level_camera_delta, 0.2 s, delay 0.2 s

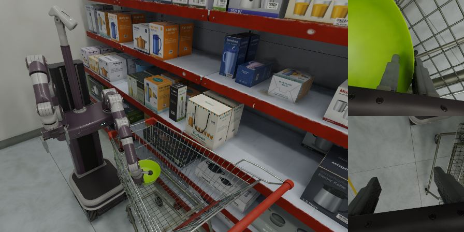R -590 745 852, 0 100 0, 74 0 67, 94. L -176 1167 961, 16 97 20, -13 22 -97, 26. Camera 1696, 2 53 85, 100 -4 0

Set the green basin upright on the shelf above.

R500500500500500500500 L500500500500500500488
